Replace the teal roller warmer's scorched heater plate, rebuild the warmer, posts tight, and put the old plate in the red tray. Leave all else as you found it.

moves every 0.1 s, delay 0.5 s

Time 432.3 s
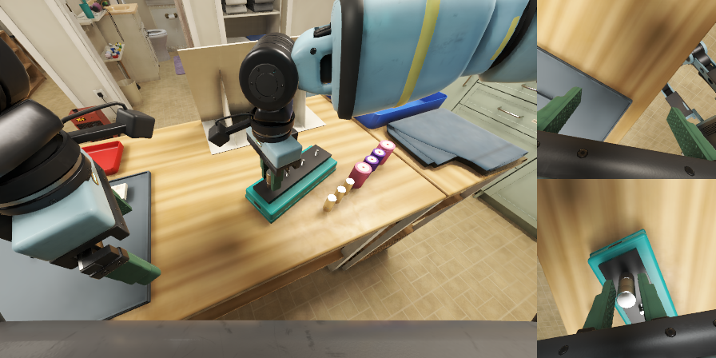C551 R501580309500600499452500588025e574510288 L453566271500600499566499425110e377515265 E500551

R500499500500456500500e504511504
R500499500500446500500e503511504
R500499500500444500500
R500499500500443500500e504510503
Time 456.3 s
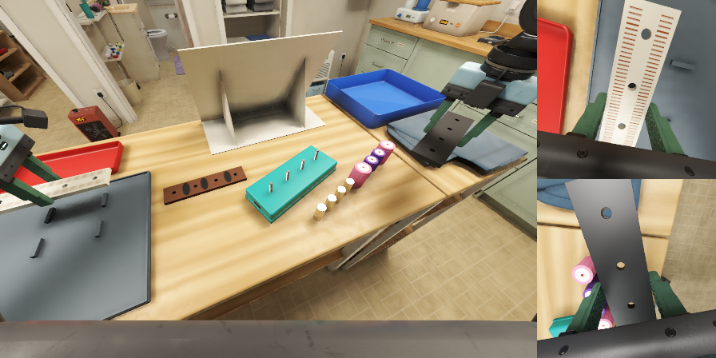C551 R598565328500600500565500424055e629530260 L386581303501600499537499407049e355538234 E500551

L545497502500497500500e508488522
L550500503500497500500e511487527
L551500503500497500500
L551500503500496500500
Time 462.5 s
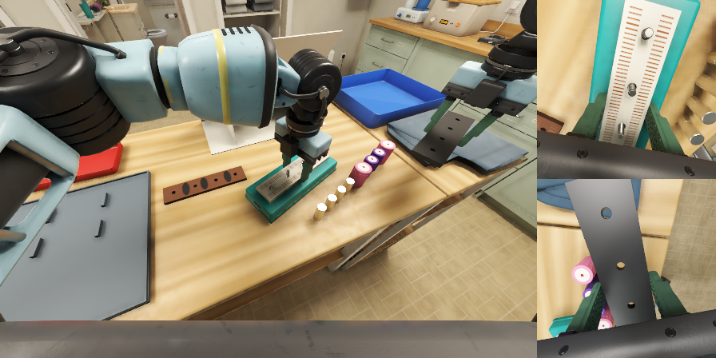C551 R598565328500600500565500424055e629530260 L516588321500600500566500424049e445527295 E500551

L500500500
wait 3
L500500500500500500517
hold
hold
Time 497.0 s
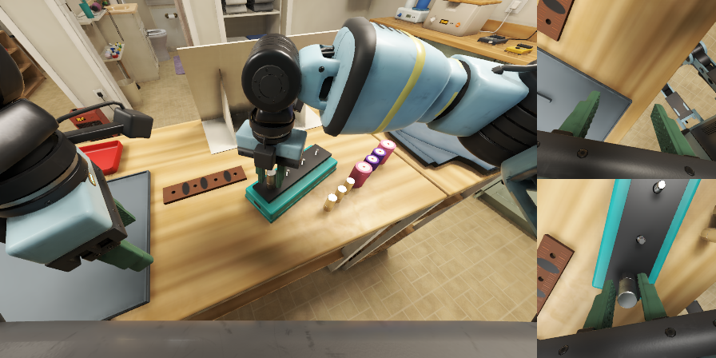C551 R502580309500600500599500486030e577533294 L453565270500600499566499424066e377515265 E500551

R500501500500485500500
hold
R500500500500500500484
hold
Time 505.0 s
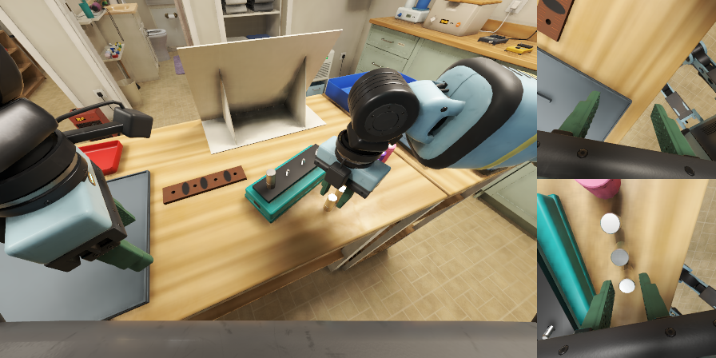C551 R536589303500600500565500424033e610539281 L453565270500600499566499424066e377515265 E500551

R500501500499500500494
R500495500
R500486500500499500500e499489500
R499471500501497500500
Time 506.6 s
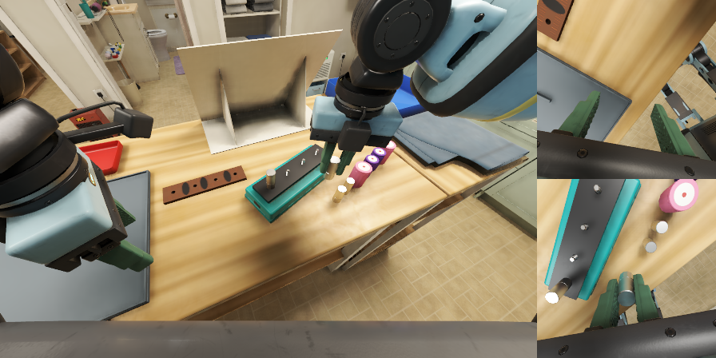C551 R529567307500600500599500490019e603530284 L453565270500600499566499424066e377515266 E500551

R484500510501478501500
R492500505501488501500
R497500501
hold
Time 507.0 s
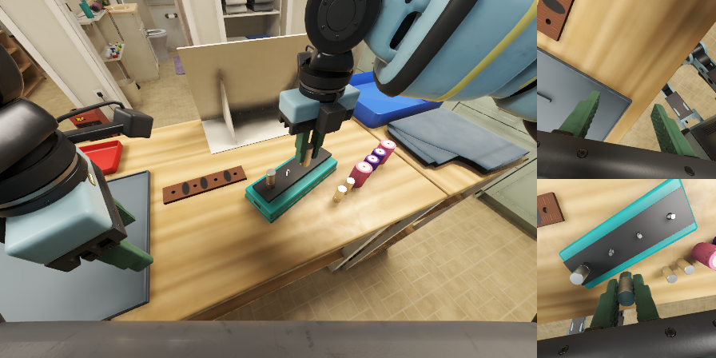C551 R516566316500600500586500551019e588528290 L453565270500600499566499424066e377515265 E500551

hold
R500505500
R500511500
R500517500
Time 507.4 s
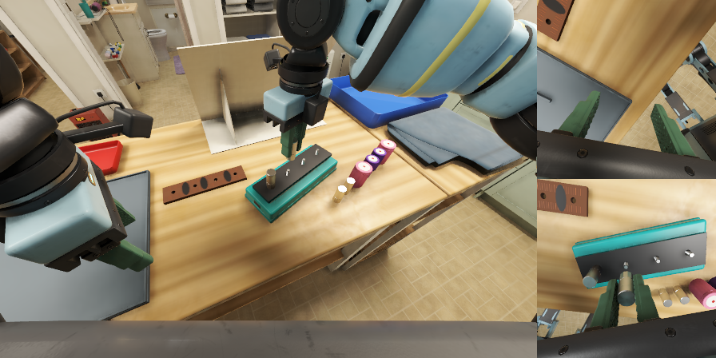C551 R512566318499600501574500568019e583528292 L453565270500600499565499424066e377515265 E500551

R499519501
R499515501
R499509501
hold
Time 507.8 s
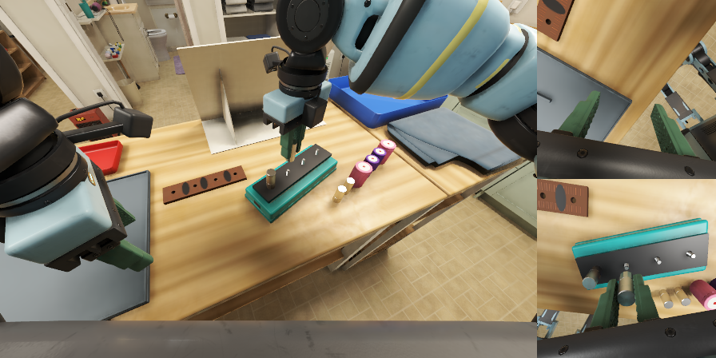C551 R511568318499600501574500568019e583528292 L453565270500600499566499424066e377515265 E500551

R500502500
hold
hold
hold
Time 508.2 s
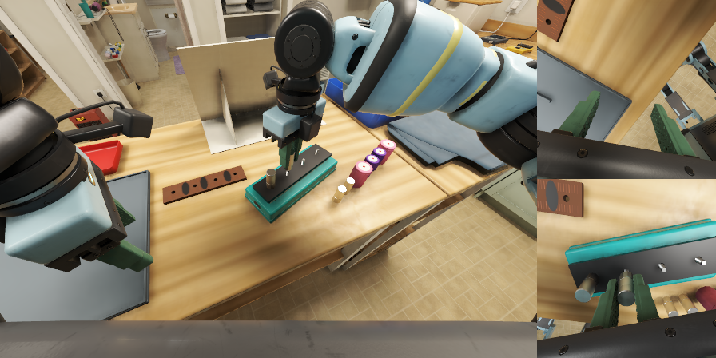C551 R511575319499600501574500568019e584533292 L453565270500600499566499424066e377515265 E500551

R501501498
R501503496
R501505497
R500506499
R500507500
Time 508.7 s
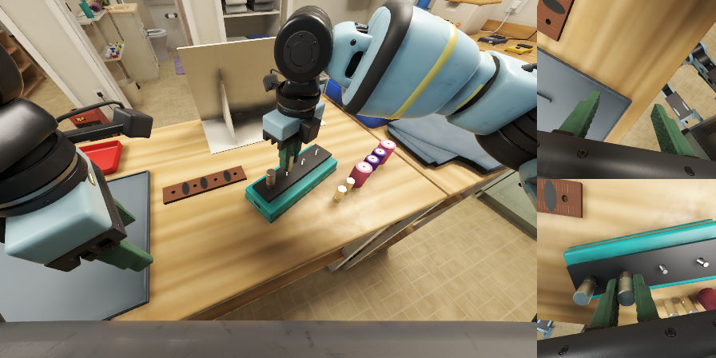C551 R511575319499600501574500567019e584533292 L453565270500600499566499424066e377515265 E500551

R500509499
R500507499
hold
R501504498
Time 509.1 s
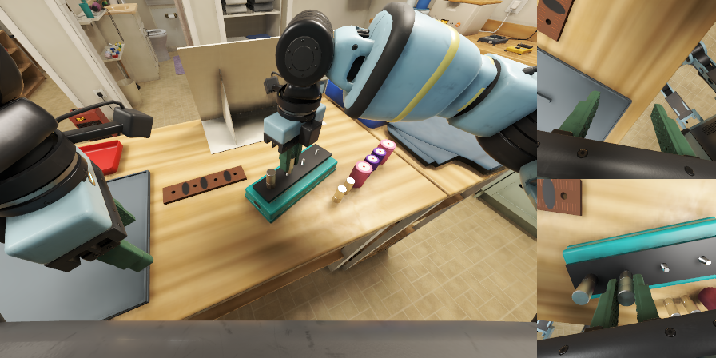C551 R511576318499600501574500567019e584534292 L453565270500600499566499424066e377515265 E500551

hold
R500500500500500500500
R501500499
hold
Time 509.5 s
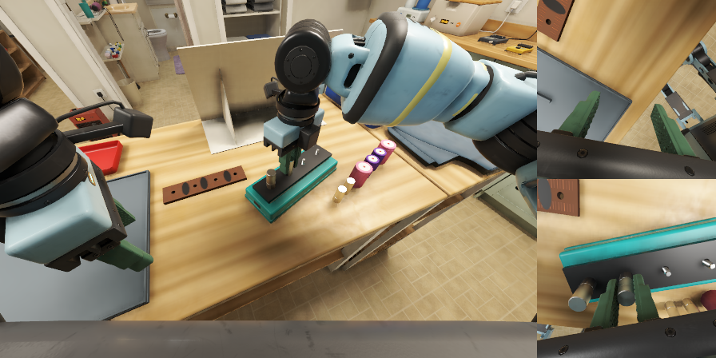C551 R511578318499600501574500567019e584535292 L453565270500600499566499424066e377515265 E500551

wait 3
R501500498499521500500
R501500498499544500500
R501500498499553500500e501494499
R501499498499554500500
R501499498499554500500
R500499497499554500500
R501500497499554500500e500494500
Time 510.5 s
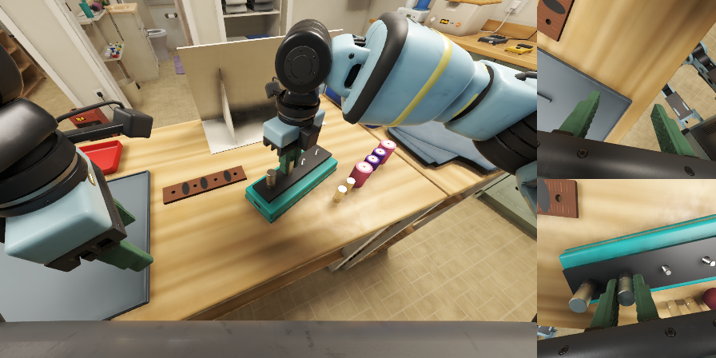C551 R512578318499600501586500551019e584535292 L453565270500600499566499424066e377515265 E500551

R501500497499554500500
R501500497499554500500
R501500497500554500500
R500500497500554500500e500494499
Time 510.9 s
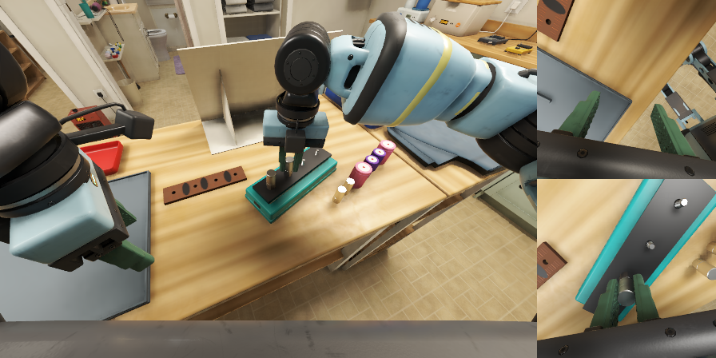C551 R512579318500600501599500484019e585534292 L453566270500600499566499424066e377516265 E500551

R500500497500554500500
R500500497500554500500e500494499
R500500497500554500500
R500500497500554500500e499493499
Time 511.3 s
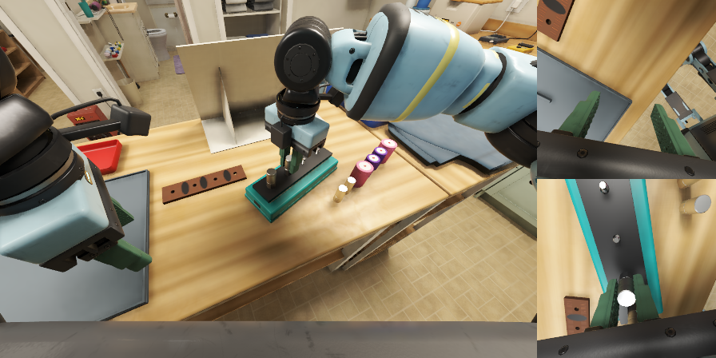C551 R512578317501600501558500419019e585531292 L453564270501600499566499424066e377515265 E500551

R500500497500554500500
R500500497500554500500e500491498
R500500497500554500500
R500500497500554500500
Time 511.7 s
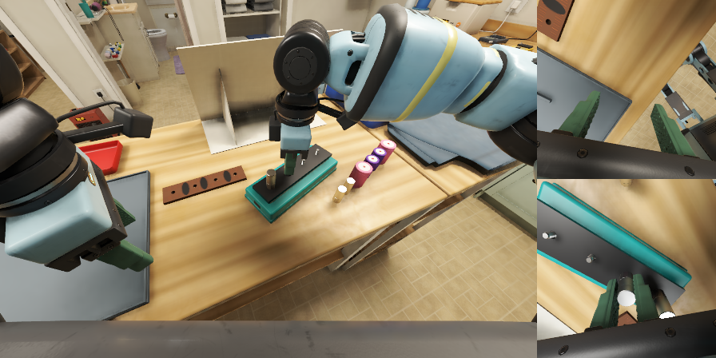C551 R512579317501600500473500404019e584529291 L453565270500600499565499424066e377515265 E500551

R500500497500554500500e501493498
R500500497500554500500
R500500497500554500500
R500500497500554499500e499492498
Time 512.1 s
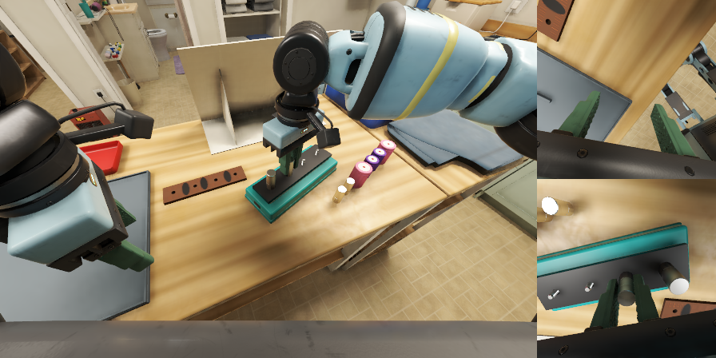C551 R512578316500600499412500452019e584526291 L453565270500600499566499424066e377515265 E500551

R500501497500554499500
R500500497500554500500e498490498
R500500497500550500500
R500500497500532500500
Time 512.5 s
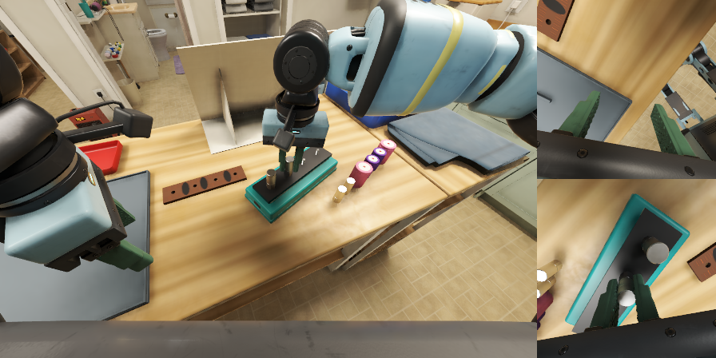C551 R511578316500600499402500519019e584524290 L453565270500600499566499424066e377515265 E500551

hold
hold
hold
R500499499
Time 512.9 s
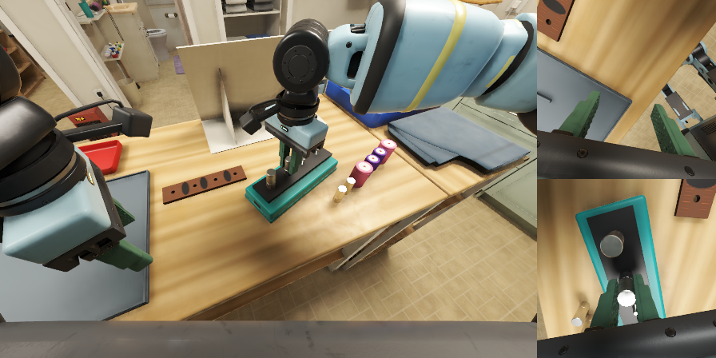C551 R511578317499600500445500583019e584521290 L453565270500600499566499424066e377515265 E500551

hold
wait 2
R500500500
hold
hold
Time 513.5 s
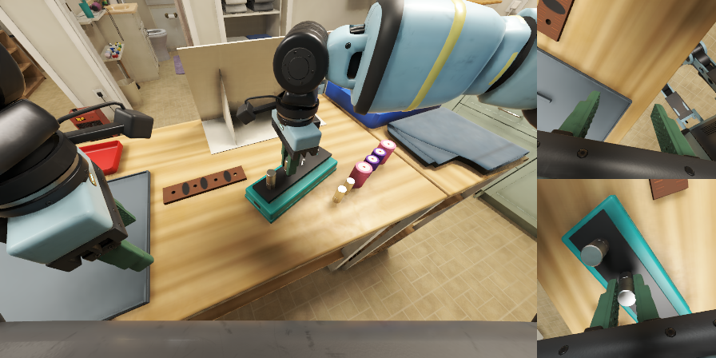C551 R511579317499600500470500595019e584520290 L453565270500600499566499424066e377515265 E500551

hold
R500500500500500500515
R500500500500500500510
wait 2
R500500499500495500500
R500500498500476500500
R500500498500457499500
R500500499500448499500e499506502
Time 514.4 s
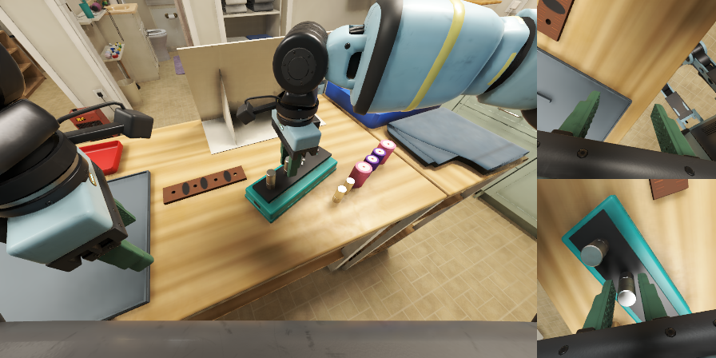C551 R511579317499600500470500595029e584520290 L453565270500600499566499424066e377515265 E500551

R500501500500447500500
R500500500500447500500
R500500500500447500500e501505501
R500500500500446500500
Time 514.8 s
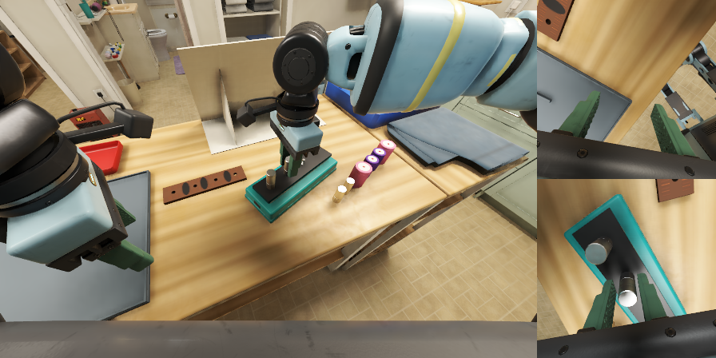C551 R511579317499600500456500590029e584521290 L453565270500600499566499424066e377515265 E500551

R500500500500446500500
R500501500500447499500
R500500501500447499500e499504501
R500500500500447500500
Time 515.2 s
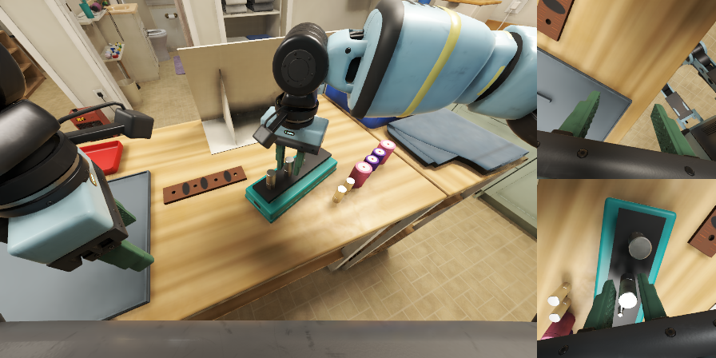C551 R511579316500600500406500533029e584525291 L453565270500600499566499424066e377515266 E500551

R500500500500446500500
R501500500500446500500e500505501
R500500500500447500500
R500500500500447500500
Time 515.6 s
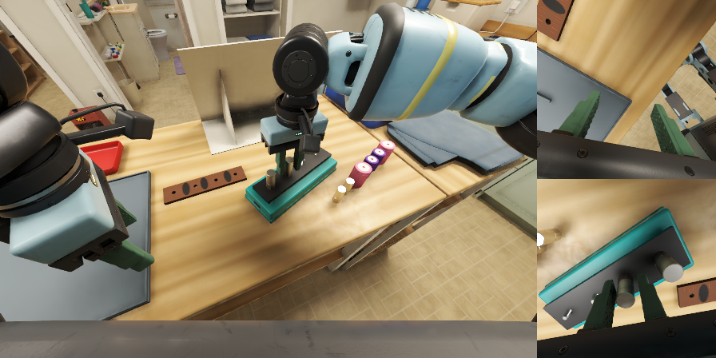C551 R512579316500600500410500456029e584528291 L453566270500600499566499424066e377516266 E500551

R500500500500446500500e501504501
R500499500500446500500
R500500499500447500500
R500501499500447500500e499504501
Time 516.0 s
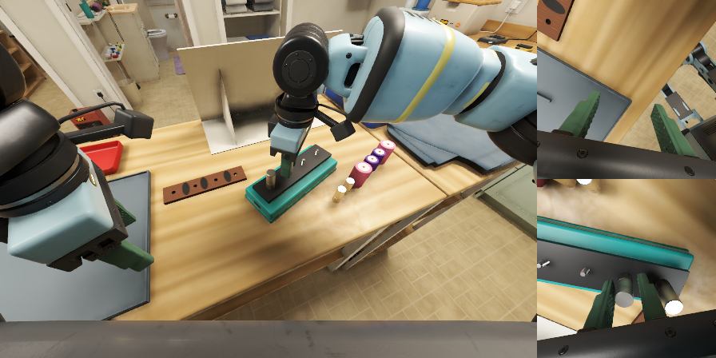C551 R512579317501600500468500405029e584530292 L453565270500600499566499424066e377515266 E500551

R500501500500446500500
R500500500501446500500e501503500
R500500500500447500500
R500500500500447500500
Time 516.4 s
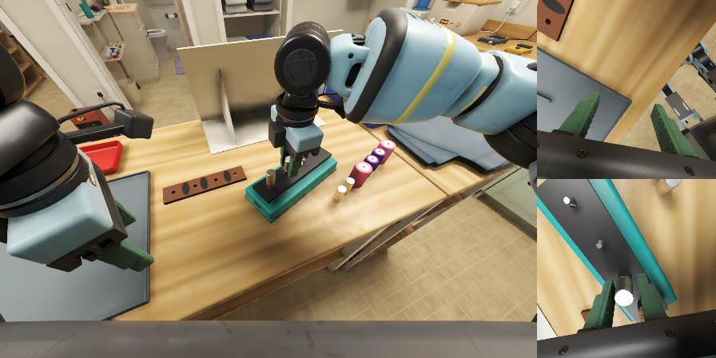C551 R512579317500600500545500411029e585532292 L453565270500600499566499424066e377515265 E500551

R500501500500447500500e498503501
R500500500500446500500
R500500500500451500500
R500500500500471500500
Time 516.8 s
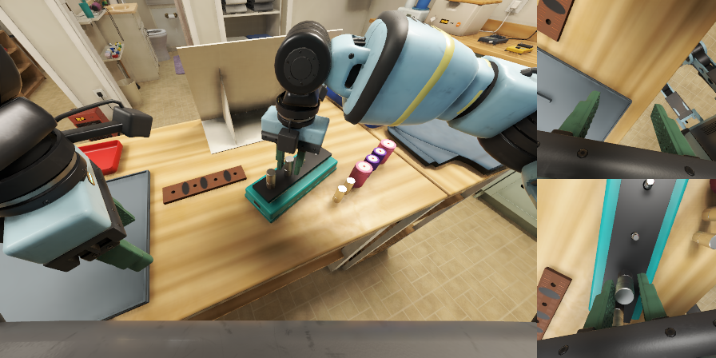C551 R512579317500600501595500470029e585534292 L453565270500600499566499424066e377515265 E500551

R500500500500490500500
hold
R500500500500500500487
hold
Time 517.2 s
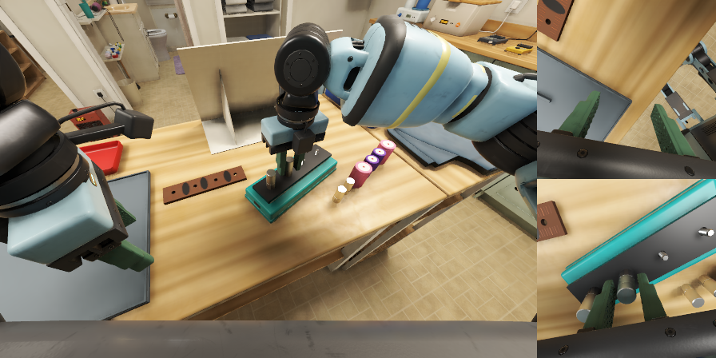C551 R512579317500600500589500546029e584536293 L453565270500600499566499424066e377515265 E500551

hold
hold
R499500499500505501500e502495499
R499500499500524501495
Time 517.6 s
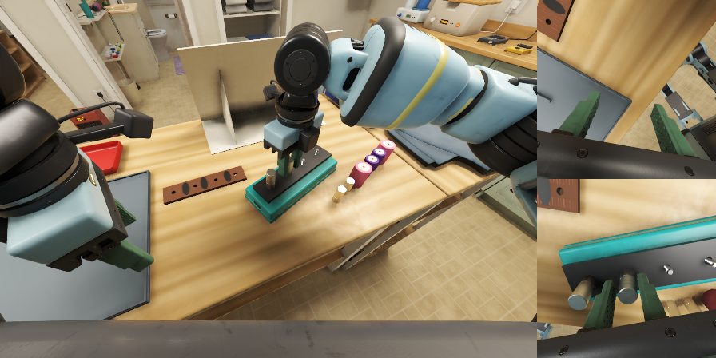C551 R511579317500600500573500568029e584537293 L453565270500600499566499424066e377515265 E500551

R498500499500543500500
R498500499500552500500
R499500500500554500500e499496500
R499500500500554500500
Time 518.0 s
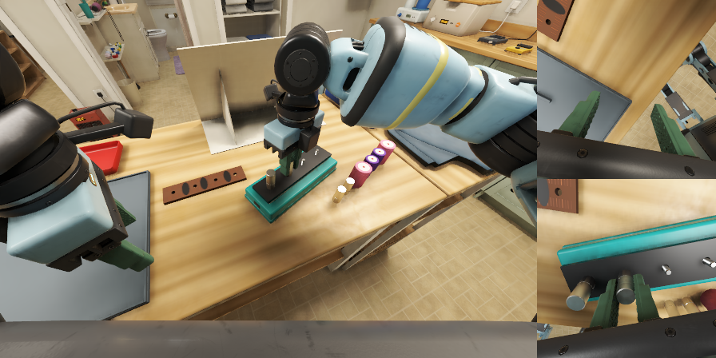C551 R512579317500600501574500567020e584536292 L453565270500600499566499424066e377515265 E500551

R500500500500554500500
R500500500500554500500e501494499
R501500500500554500500
R501500500500554500500
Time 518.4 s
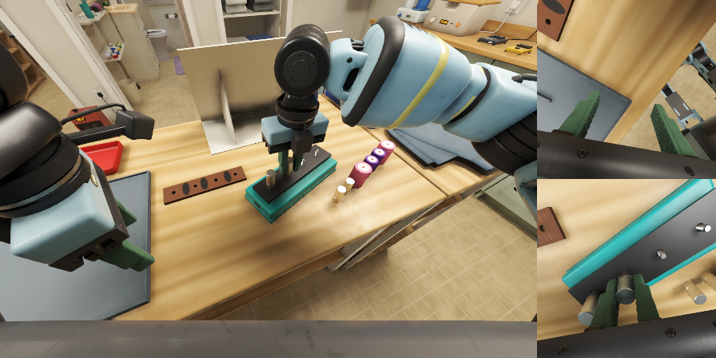C551 R512579317500600501599500512020e584535292 L453566270500600499566499424066e377516266 E500551

R501500499500553500500e502495499
R502500499500553500500
R502500498500554500500
R502500498500554500500e500495499
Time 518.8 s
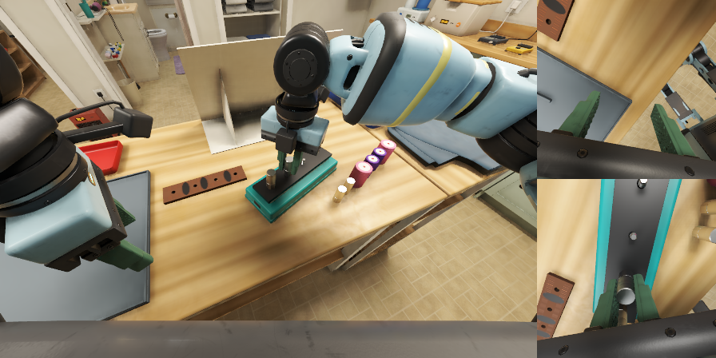C551 R512579317500600501578500437020e584533292 L453565270500600499566499424066e377515265 E500551

R502500498499553500500
R502500498499553499500e499493499
R502500497499554499500
R502500497499554499500e499494499
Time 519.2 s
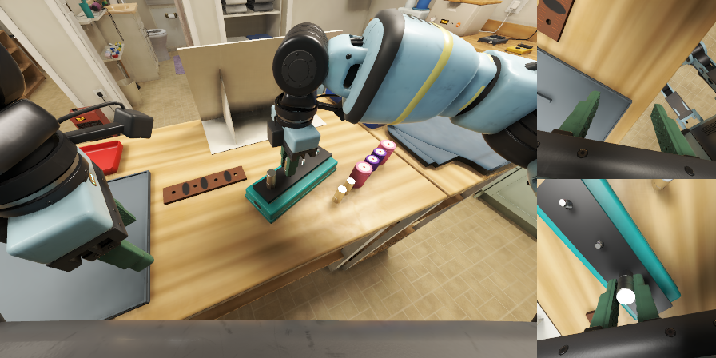C551 R512579317500600501510501401020e584531292 L453565270501600499566499424066e377515265 E500551

R501500496499553499500
R501500496499553499500e498493499
R501500495499553500500e501492498
R500500495499553500500e500491498
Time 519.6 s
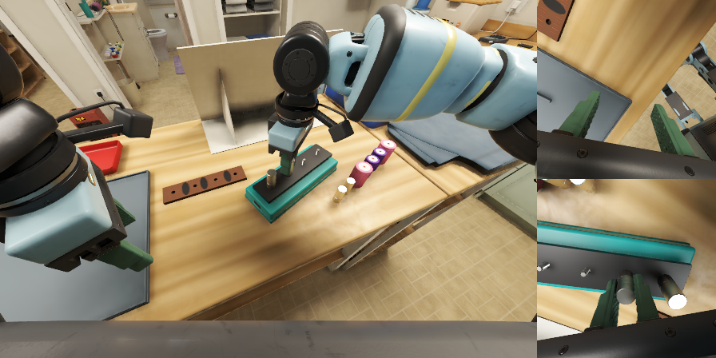C551 R512579317500600500436500423020e584529291 L453565270500600499566499424066e377515265 E500551

R500500495499553499500e500492498
R499500495499554499500e498494499
R499500495499553500500e500493498
R499500496500553500500e500493498
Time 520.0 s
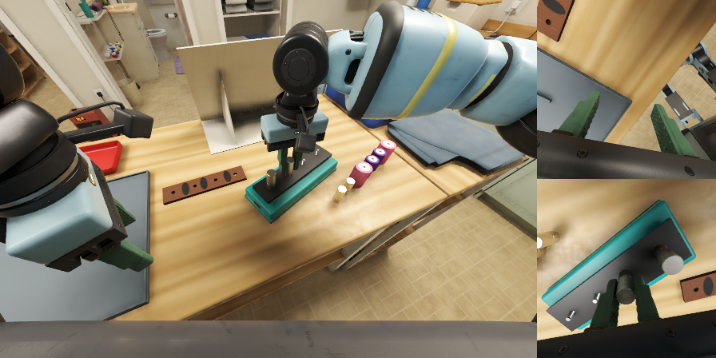C551 R512579317500600500400500491020e584526291 L453565270500600499566499424066e377515265 E500551

R499500496499548500500e499492498
R499500496499529500500e499495499
hold
hold
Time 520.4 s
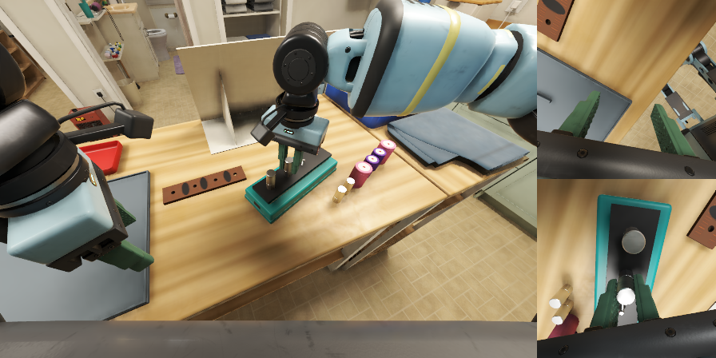C551 R512579317500600500418500557020e584524290 L453565270500600499566499424066e377515265 E500551

R500500499500500500500
hold
hold
hold
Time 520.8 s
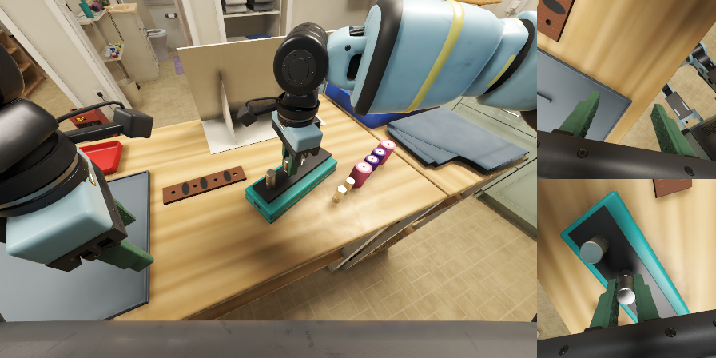C551 R512579317500600500469500595020e584521290 L453565270500600499566499424066e377515265 E500551

hold
R500500500500500500500
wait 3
R500500500500500500514
R500500500500500500510
hold
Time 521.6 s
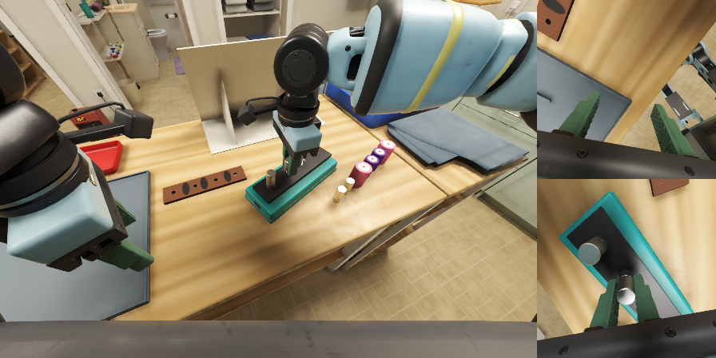C551 R512579318500600500471500596020e584521290 L453565270500600499566499424066e377515266 E500551

hold
R500500499500493500500
R499500498500473500500
R498500498499455500500
R499500499499447500500e499506502
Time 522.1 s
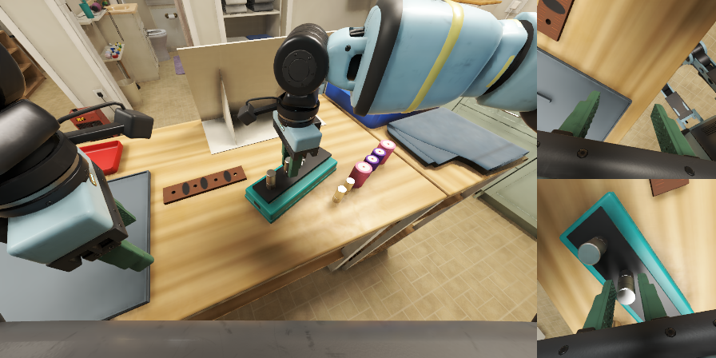C551 R512579317500600500471500596030e584521290 L453565270500600499566499424066e377515265 E500551

R500500500500446500500
R500500500500447500500
R500500500500447500500e502507501
R500500500500446500500
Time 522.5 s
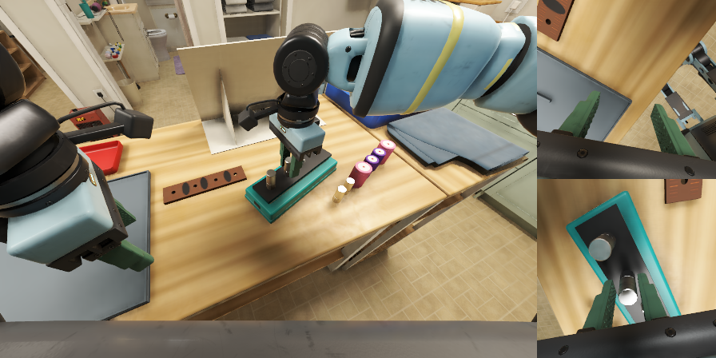C551 R511579317500600499439500579030e584523290 L453565270500600499566499424066e377515266 E500551

R500500500500446500500
R500500500500447500500e500505501
R500500500500447500500
R500500500500446500500
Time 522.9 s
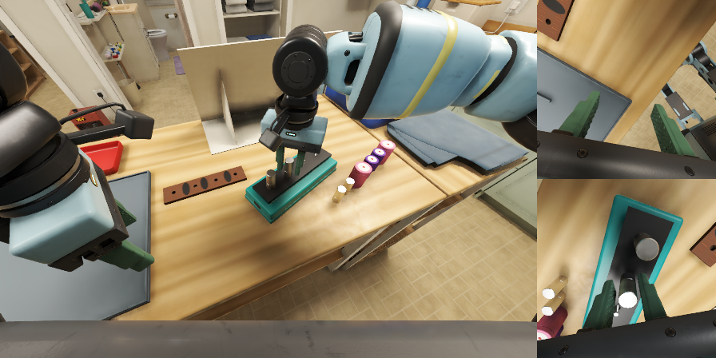C551 R511579316500600499402500522030e584525291 L453566270500600499566499424066e377516266 E500551

R500500500500446500500e500505501
R500500500500447500500
R499500500500447500500e499504501
R500501500500447500500
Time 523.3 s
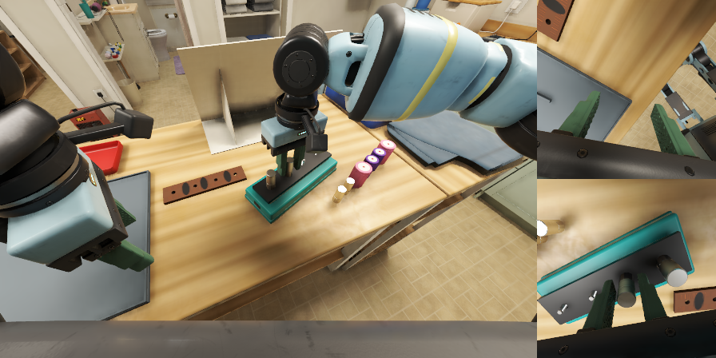C551 R512579316500600500422500438030e584528291 L453565270500600499566499424066e377515265 E500551

R500500500500447500500e499502501
R500500500500446500500
R500499500501446500500
R500500500501446500500e499505501
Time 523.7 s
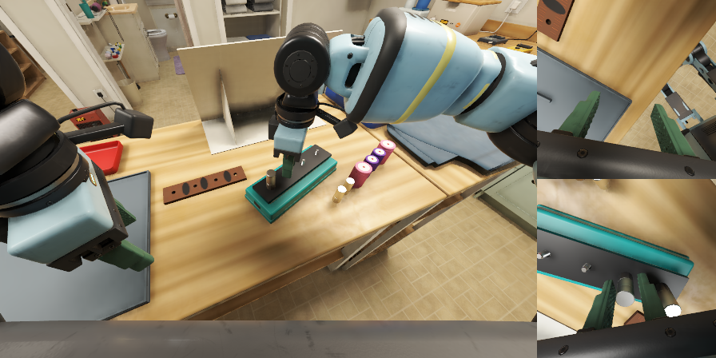C551 R512579317500600500489500401030e585531292 L453565270500600499566499424066e377515266 E500551

R500501500500447500500
R500501500500447500500e498503501
R500500500500447500500
R500500500500446500500
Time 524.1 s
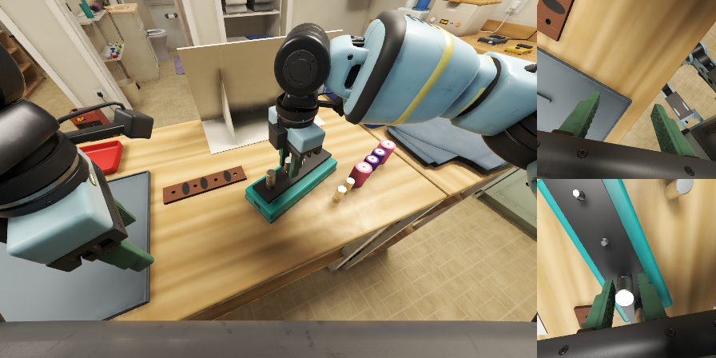C551 R512579317500600500555500417030e585532292 L453565270500600499566499424066e377515266 E500551

R500501500500446500500e501503500
R500500500500447500500
R500499500500453500500
R500500500500473500500
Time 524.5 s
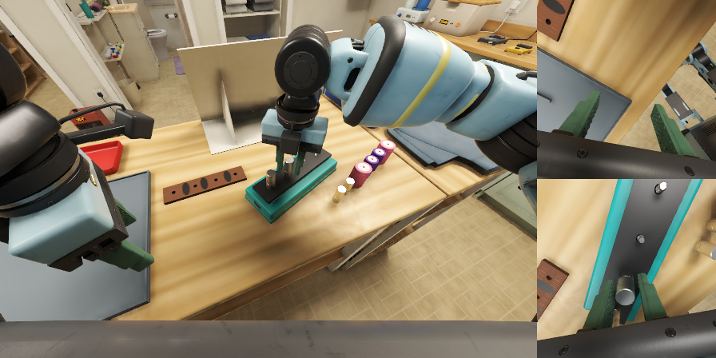C551 R512579317500600501598500481030e585535292 L453566270500600499566499424066e377516266 E500551

R500500500500491500500
R500500500
R500500500500500500487
hold
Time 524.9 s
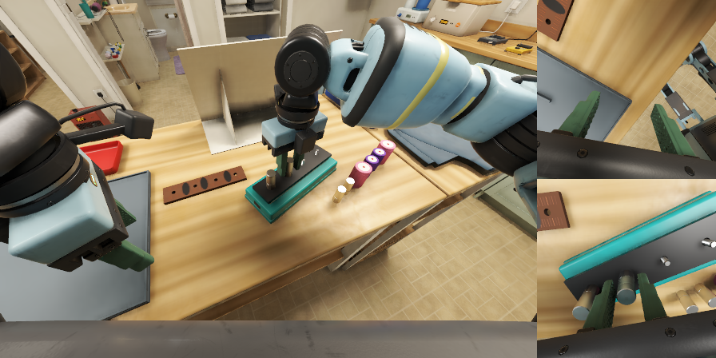C551 R512579317500600500583500556030e584536293 L453566270500600499566499424066e377516266 E500551

hold
hold
R500500499500507500500
R499500499500527500496e502496499
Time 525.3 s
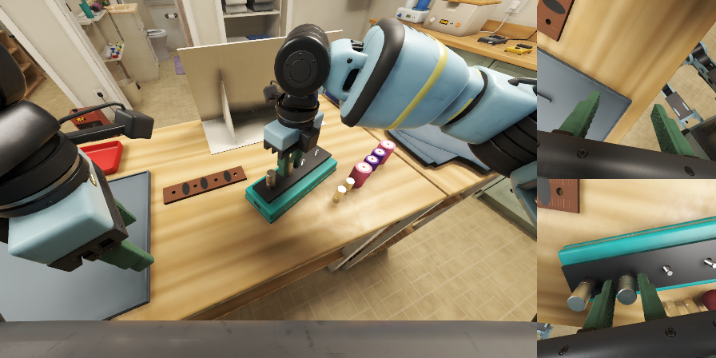C551 R511579317499600500573500568028e584537293 L453566270500600499566499424066e377515266 E500551

R499500499500545500500
R499500499500552500500
R500500500500553500500e502496499
R500500499500554500500
